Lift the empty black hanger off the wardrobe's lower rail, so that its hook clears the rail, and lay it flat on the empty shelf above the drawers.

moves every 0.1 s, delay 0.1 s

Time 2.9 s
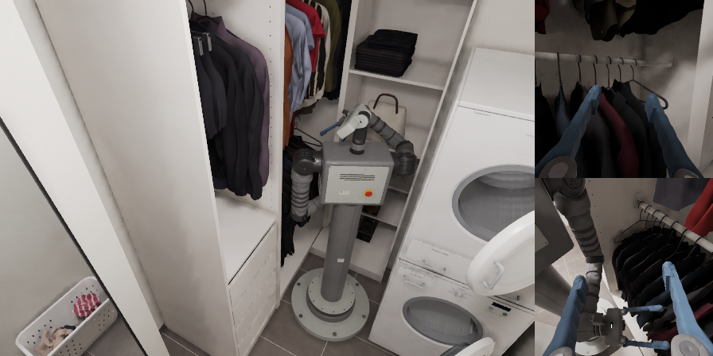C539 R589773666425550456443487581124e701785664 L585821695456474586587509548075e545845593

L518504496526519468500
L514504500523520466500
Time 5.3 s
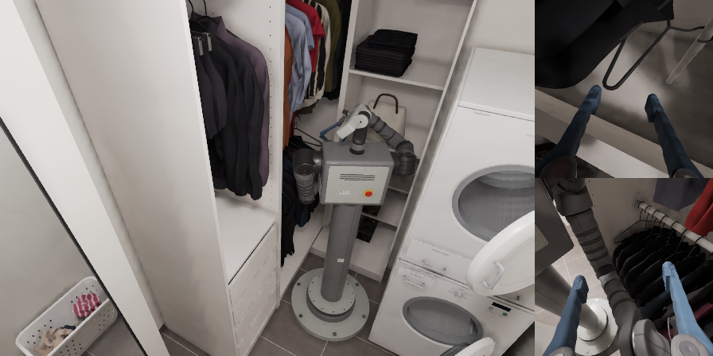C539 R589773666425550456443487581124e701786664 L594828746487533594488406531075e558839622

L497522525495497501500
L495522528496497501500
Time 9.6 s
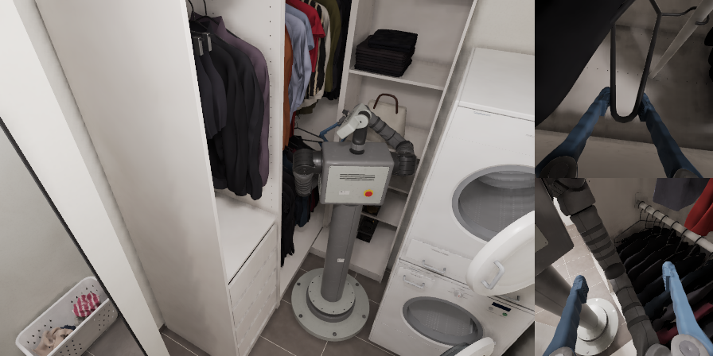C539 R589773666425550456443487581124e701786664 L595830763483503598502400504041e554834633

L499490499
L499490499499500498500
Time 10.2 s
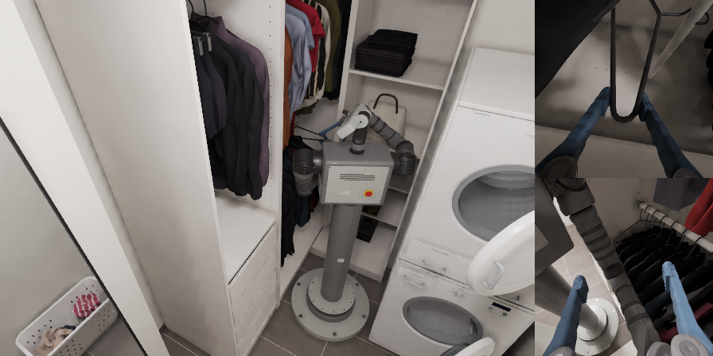C539 R589773666425550456443487581124e701786664 L594826762483506598499400506041e555834633

L497490501498500498500
L496489501498500498500
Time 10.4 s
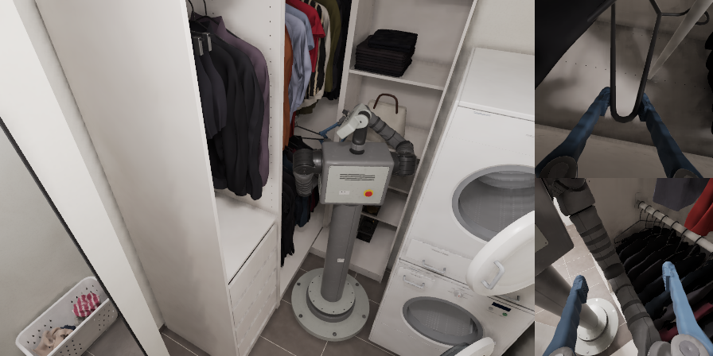C539 R589773666425550456443487581124e701786664 L594824762483508598497400507041e555834633

L496490501498501497500
L495490502498501497500e496498504
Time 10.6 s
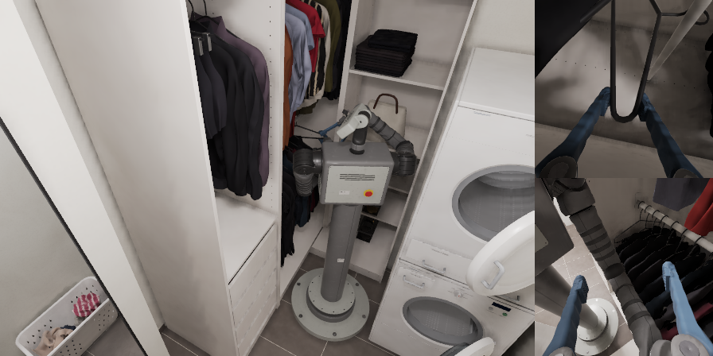C539 R589773666425550456443487581124e701786664 L593822763483509598496400509041e555834633

L493490503498500497500e495498505
L492490503498500497500
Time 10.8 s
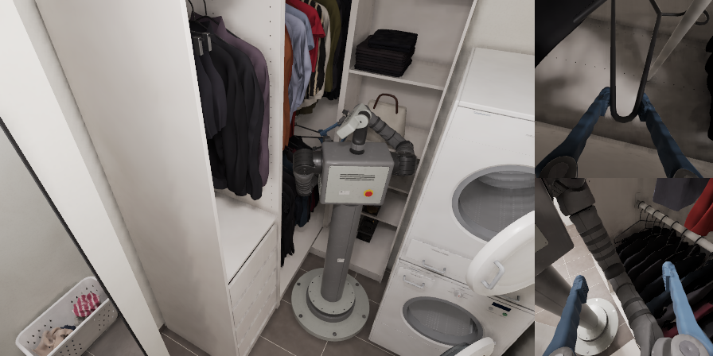C539 R589773666425550456443487581124e701786664 L593821763484511598494401510041e554834634

L490491504497500496500
L488494504496500496500
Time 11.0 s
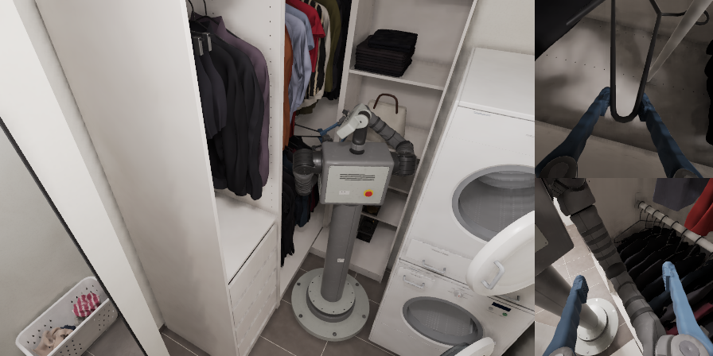C539 R589773666425550456443487581124e701786664 L591819763484513598492401511041e554833635

L488498504496500495500
L489502503495500494500
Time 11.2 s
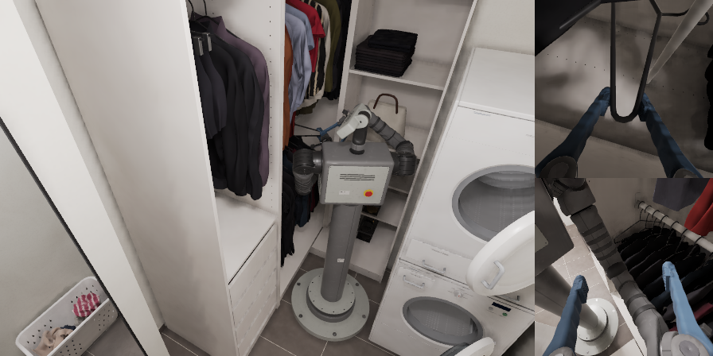C539 R589773666425550456443487581124e701786664 L590818764485515598489402514041e553833635

L494507500495500493500
L499510497495500494500
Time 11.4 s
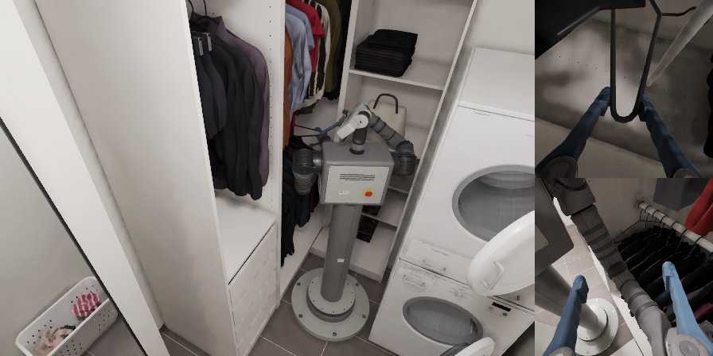C539 R589773666425550456443487581124e701786664 L588818765486518597487402516041e553833636

L503511495496500495500
L503509496497500497500
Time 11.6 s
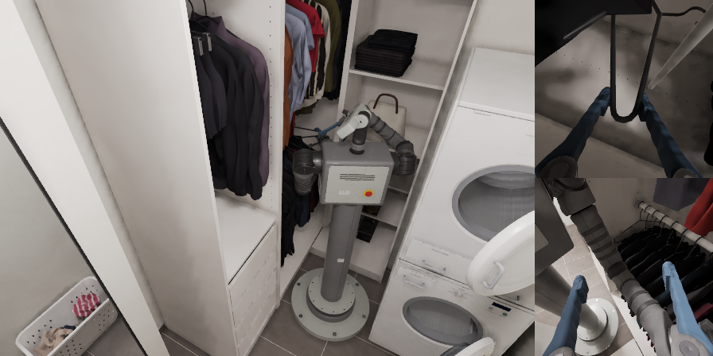C539 R589773666425550456443487581124e701786664 L587819764487522597482404520041e553833635

L501506498
hold
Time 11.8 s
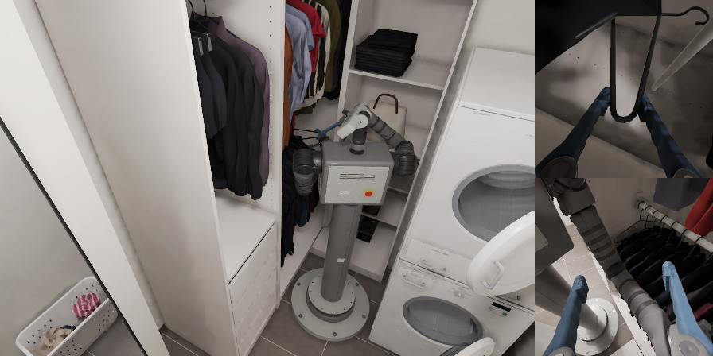C539 R589773666425550456443487581124e701786664 L588821764487524596480405522041e554833634

L500501500500500500500
hold
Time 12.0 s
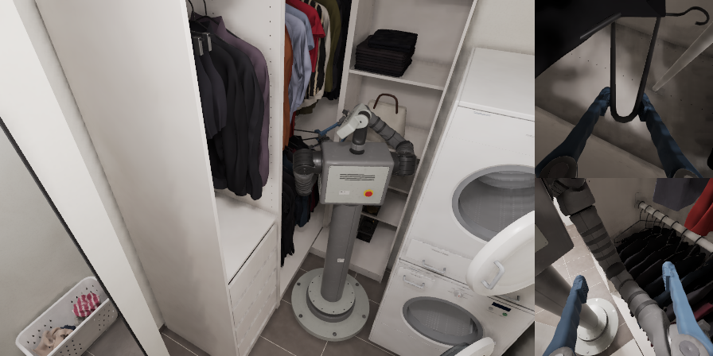C539 R589773666425550456443487581124e701786664 L588822763487525596479405522041e554834634

hold
L502499499499501499500
L504498498498501497500
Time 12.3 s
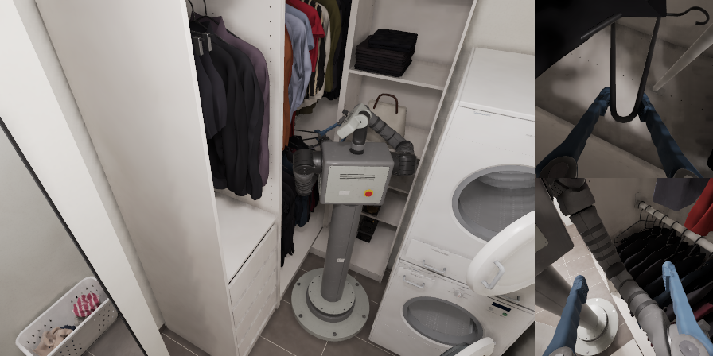C539 R589773666425550456443487581124e701786664 L588822763487525596479405522041e554834634

L508497497496502495500
L511496496495503493500
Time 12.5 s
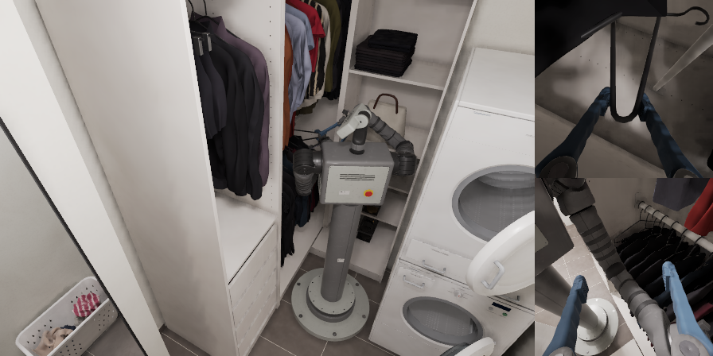C539 R589773666425550456443487581124e701786664 L588822763489526596478405523041e554834634

L512495495494504491500
L511495495494504489500
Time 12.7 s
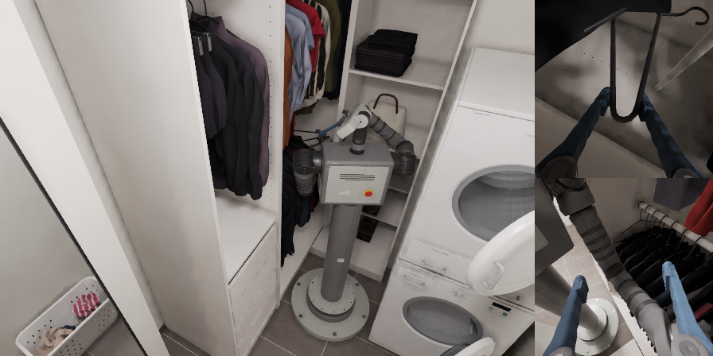C539 R589773666425550456443487581124e701786664 L590821762491530595475407527041e556833634

L511495495496505488500
L511495495497505488500
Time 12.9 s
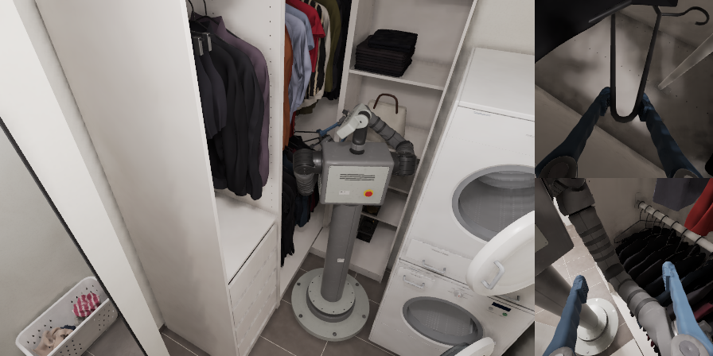C539 R589773666425550456443487581124e701786664 L592820762495534594469410531041e557833634

L510495494499505488500
L509494493501505488500
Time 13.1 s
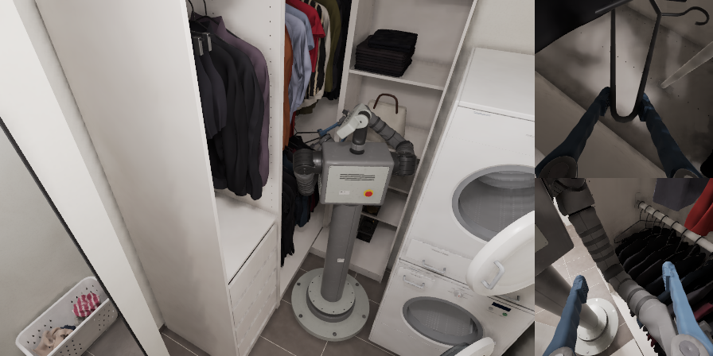C539 R589773666425550456443487581124e701786664 L594820761501536593464413534041e558833634

L508494492502504488500
L507494492503504488500
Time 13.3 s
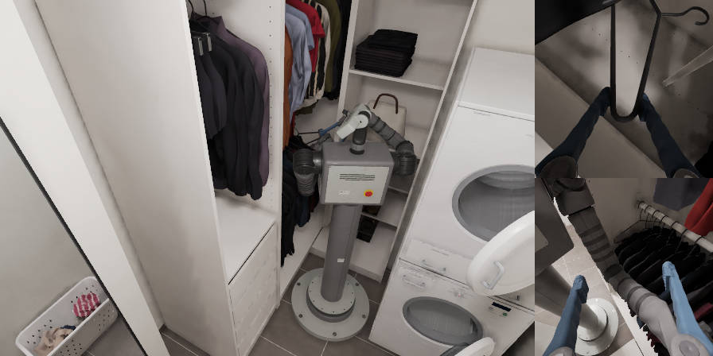C539 R589773666425550456443487581124e701786664 L595818760506536593458416535041e557834633

L506493492504503487500
L504492491506502487500
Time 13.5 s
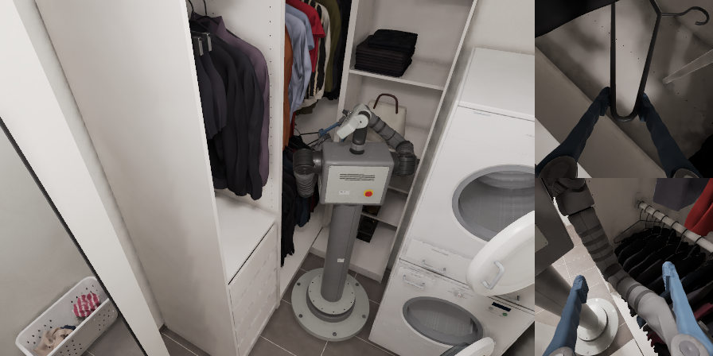C539 R589773666425550456443487581124e701786664 L597817758511534593453419535041e556835631

L503492490506502488500
L502490489507502488500
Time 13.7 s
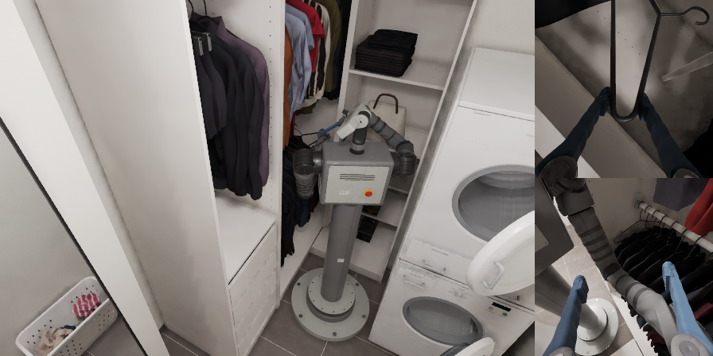C539 R589773666425550456443487581124e701786664 L597816757515530594447422533041e555836629

L501490488507502489500
L499488487507502488500
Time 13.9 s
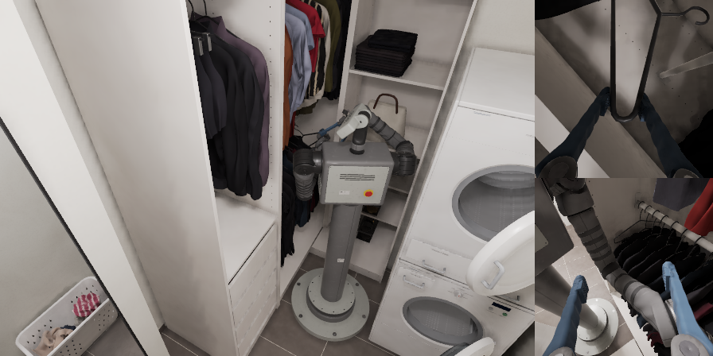C539 R589773666425550456443487581124e701786664 L598815755517527595443424532041e554837626

L498488486508502489500
L498487484509502490500
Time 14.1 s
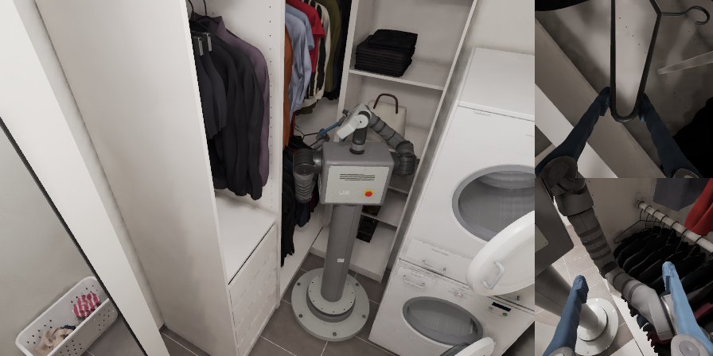C539 R589773666425550456443487581124e701786664 L598813753521520596437428529041e553839623

L498487480510504491500
L500488477510505493500
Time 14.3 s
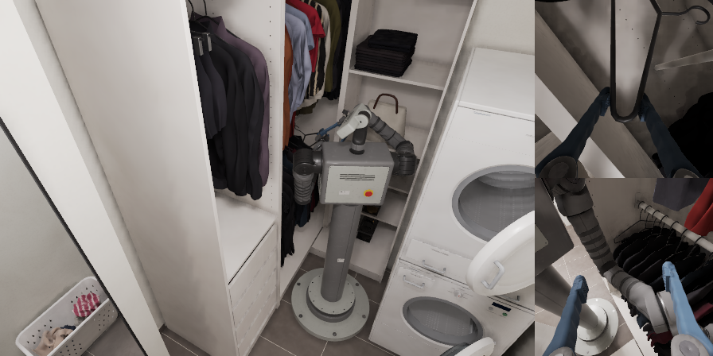C539 R589773666425550456443487581124e701786664 L598811751522516596434430527041e551840620

L504492476508506496500
L510497476506505500500
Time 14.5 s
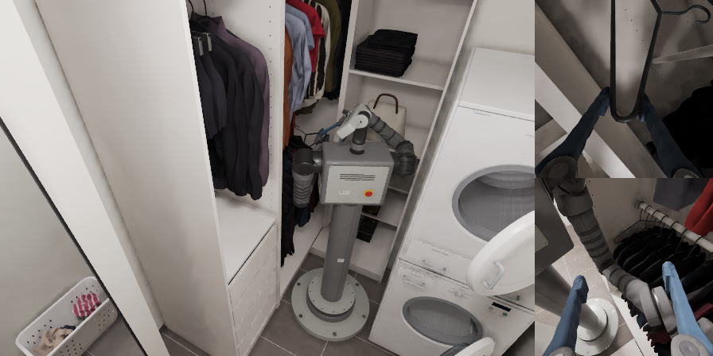C539 R589773666425550456443487581124e701786664 L597808746526508596430433524041e548841616

L514501476505505502500
L515503476504505504500
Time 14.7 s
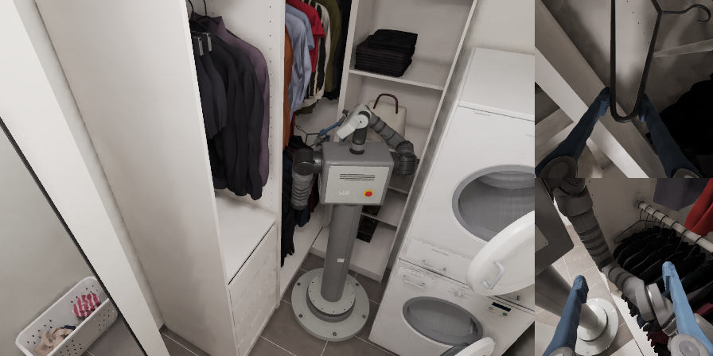C539 R589773666425550456443487581124e701786664 L598808742529504596430432524041e546842613

L515503479505503506500
L515503482506502509500
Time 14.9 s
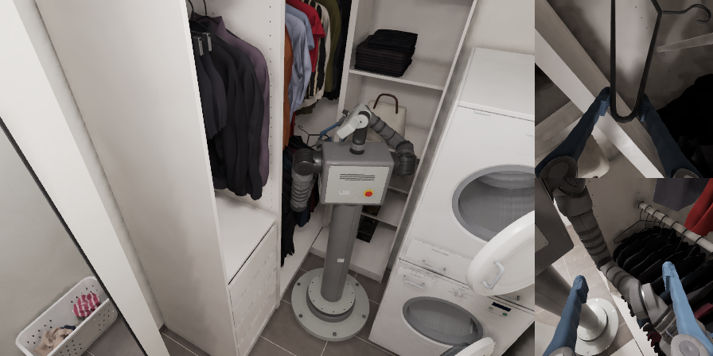C539 R589773666425550456443487581124e701786664 L601808738532502595432430524041e544843610

L515501484507500511500
L514501486507500512500
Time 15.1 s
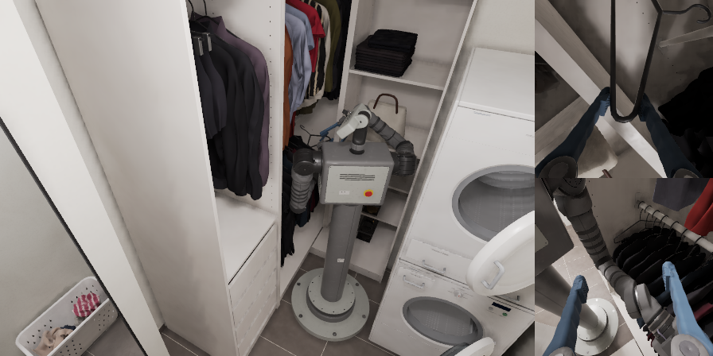C539 R589773666425550456443487581124e701786664 L604808734533500594436427522041e544843607

L513500486507499512500
L511499486508499511500
